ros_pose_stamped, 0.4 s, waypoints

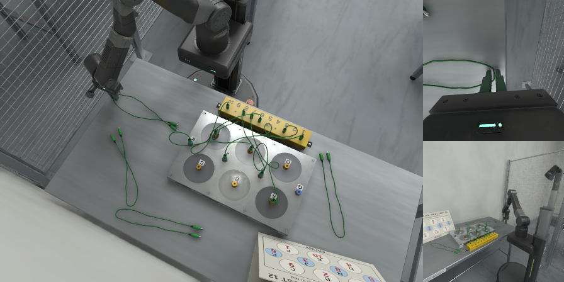R 478 -274 14, 0 0 -100, 1 -100 0, 8. Base. Camera 909 418 1195, -34 -17 -93, -44 90 0
pose: {position: {x: 0.4783, y: -0.2740, z: 0.0138}, orientation: {x: -1.000, y: -0.003, z: 0.001, w: 0.001}}
gripper: {position: 0.0084}
base: {forward: 0.0000, left: 0.0000, turn_left: 0.000}

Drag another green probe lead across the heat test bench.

pose: {position: {x: 0.4782, y: -0.2739, z: 0.0174}, orientation: {x: -1.000, y: -0.003, z: -0.001, w: -0.001}}
gripper: {position: 0.0254}
base: {forward: -0.0001, left: 0.0000, turn_left: 0.000}
